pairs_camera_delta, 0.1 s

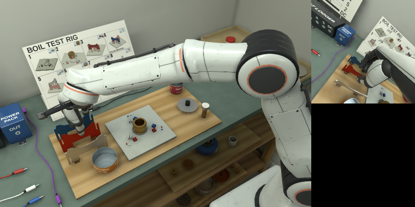R -264 77 891, 1 73 68, -54 -57 62, 28, tips 21 42 177, 34 91 178, 9 91 178, -14 57 94, -30 56 85. Base. Camera 1629, 0 -73 -68

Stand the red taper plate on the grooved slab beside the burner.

position x=+0 y=+17 z=+14 rotation rx=+0.0 ry=+0.0 rz=+0.0 grip=-7 thumb thumb_x=+0 thumb_y=+5 thumb_z=+0 index index_x=+0 index_y=-3 index_z=+0 middle middle_x=+0 middle_y=-5 middle_z=+0 ring ring_x=+0 ring_y=+0 ring_z=+0 little little_x=+0 little_y=+0 little_z=+0 | base forward=+0 left=+0 turn_left=+0.0
